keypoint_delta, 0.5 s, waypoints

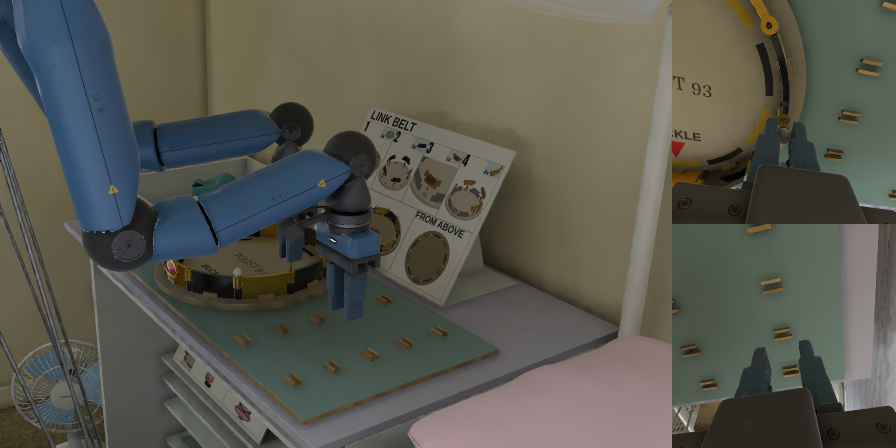R 25 536 1114, 0 100 0, 56 0 -83, 30. L -67 548 1349, 0 100 0, 57 0 -82, 13. Base. Camera 648, 1 34 94, 100 -2 0

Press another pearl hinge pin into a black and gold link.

R500500500 L500508500493500511507500490 B500500500
